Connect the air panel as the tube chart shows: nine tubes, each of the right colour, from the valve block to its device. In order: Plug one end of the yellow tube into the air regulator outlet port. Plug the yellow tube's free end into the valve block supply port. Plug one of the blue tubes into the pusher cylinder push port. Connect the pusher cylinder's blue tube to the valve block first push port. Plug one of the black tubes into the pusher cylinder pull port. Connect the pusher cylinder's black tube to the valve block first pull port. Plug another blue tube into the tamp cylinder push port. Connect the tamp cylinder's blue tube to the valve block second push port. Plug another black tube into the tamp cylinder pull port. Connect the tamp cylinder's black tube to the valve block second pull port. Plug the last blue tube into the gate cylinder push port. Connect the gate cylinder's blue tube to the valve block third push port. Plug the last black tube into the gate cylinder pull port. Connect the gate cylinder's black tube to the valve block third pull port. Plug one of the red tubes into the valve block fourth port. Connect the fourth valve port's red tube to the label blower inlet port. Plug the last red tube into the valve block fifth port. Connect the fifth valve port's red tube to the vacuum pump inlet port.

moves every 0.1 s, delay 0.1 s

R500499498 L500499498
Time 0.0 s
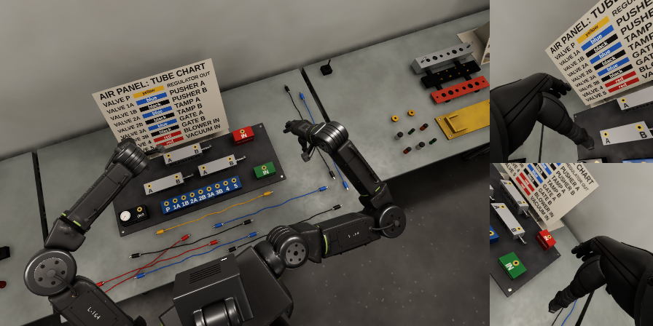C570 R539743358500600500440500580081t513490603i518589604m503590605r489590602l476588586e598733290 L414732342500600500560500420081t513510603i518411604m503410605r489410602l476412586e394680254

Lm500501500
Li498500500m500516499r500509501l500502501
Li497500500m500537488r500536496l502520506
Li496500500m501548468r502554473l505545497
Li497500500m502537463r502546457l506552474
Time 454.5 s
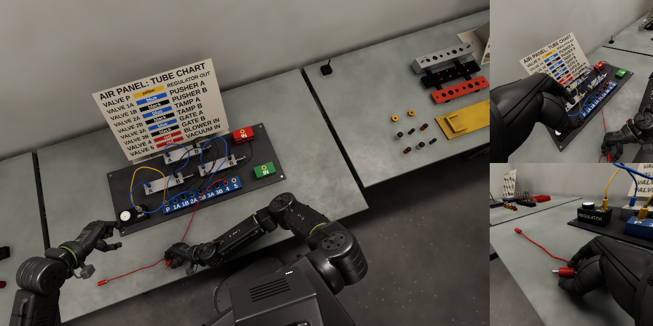C570 R428806265447571454432497573016t514519604i513558605m505537562r492534555l482533550e532756302 L415713276542591499498500400014t513479604i513442605m505463562r492466556l482467550e393688180

hold
hold
Rt498499500
Rt498500501
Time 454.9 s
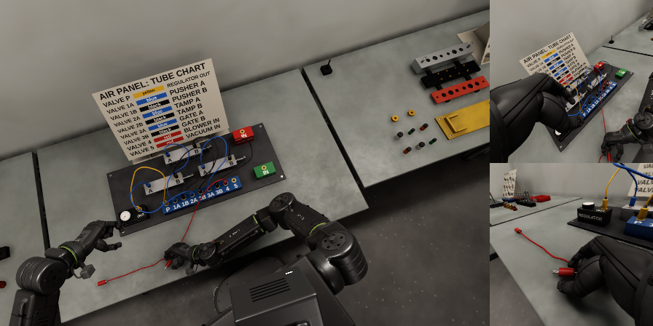C570 R428806265447571454432497573018t514517604i513558605m505537562r492534555l482533550e532756302 L415713276542591499498500400014t513479604i513442605m505463562r492466556l482467550e393688180

Rt497501501
Rt497502501
hold
Rt497502500
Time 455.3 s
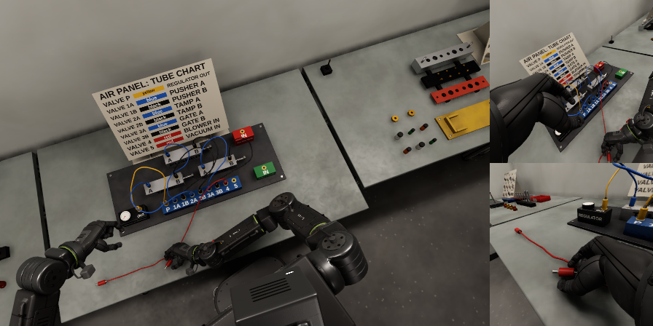C570 R428805265447571454432497573017t513518605i513558605m505537562r492534555l482533550e532756302 L415713276542591499498500400014t513479604i513442605m505463562r492466556l482467550e393688180

hold
Rt497503499
R500501500501498500500t498504499i500499500
R499501501501491500500t499507499i500497500
R498501502500484501500t500511497i501492498m500500498r500500498l500500498
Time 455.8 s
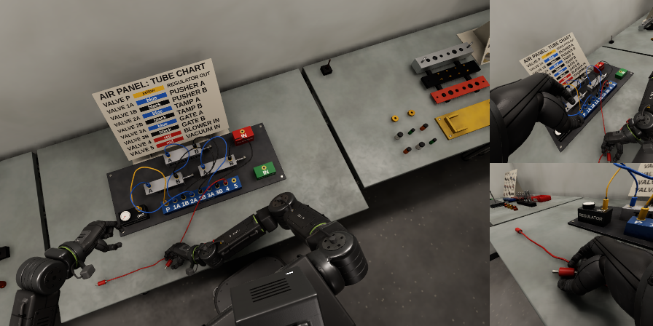C570 R428805265447571453431497573015t514520605i513557605m505537562r492534555l482533550e531755302 L415713276542591499498500400014t513479604i513442605m505463562r492466556l482467550e393688181

R498502502500480501500t500516496i502487496m500500497l501500498
R498502502500481500500t498498500i499502500m500500501r500500501l501500500
R499501501500487500500t497494502i499505502m500500502l500500501
R500500501t496492502i498506502m500500502l500500502
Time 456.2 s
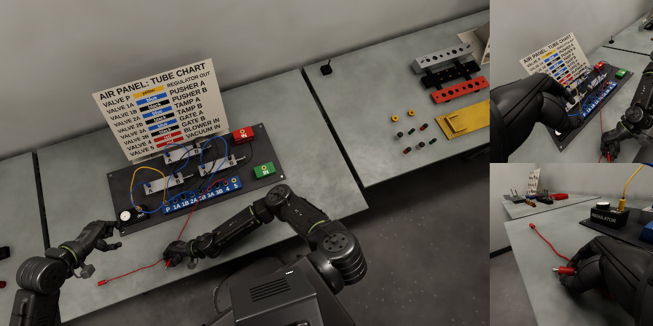C570 R427806265458571443418497557005t515527603i513553604m505537561r492534555l483533549e528750307 L415713277542591499498500400014t513479604i513442605m505463562r492466556l482467550e393688181

Rt496493502m500500501
Rt497500501i499500501
Rt497504500i500496500
Rt498506500i501495500
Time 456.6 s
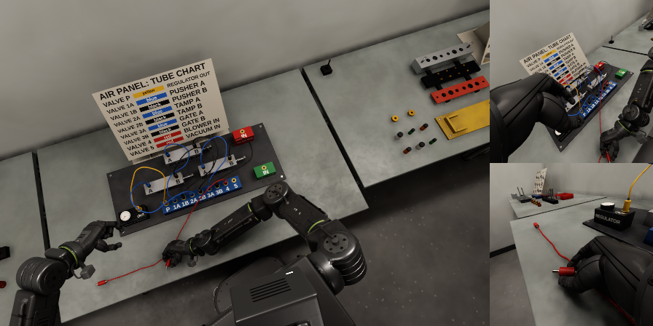C570 R427806265460571442416497554009t515524605i513555606m505537562r492534556l482533550e527748309 L415713276542591499498500400014t513479604i513442605m505463562r492466556l482467550e393688180

Rt498507499i501493499
Rt498506500i501493500
Rt498506498i500494498r500500499l500500499
Rt498512496i501488496m500500498r500500497l500500498
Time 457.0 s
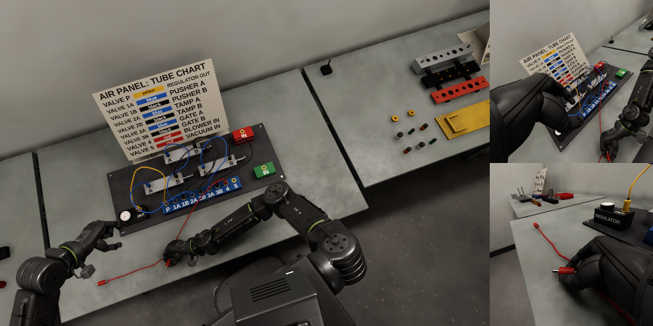C570 R427806265460571442416497554005t515527606i513552606m505537563r492534556l482533550e527748309 L415713276542591499498500400014t513479604i513442605m505463562r492466556l482467550e393688180

Rt499519493i503481493m500500497
Rl501500498
R501502500m500500497r500500498l501500498
Rt499518494m500500497r500500498
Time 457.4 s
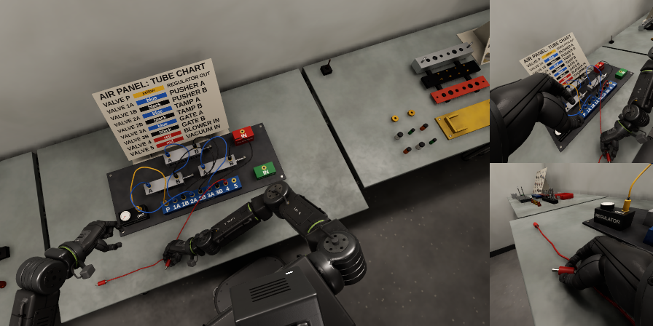C570 R427806265460571442416497554002t516529605i516551606m505537559r492534553l483533548e527748309 L415713277542591499498500400014t513479604i513442605m505463562r492466556l482467550e393688180

R501502499
Rm500500497r500500498l500500498
hold
hold
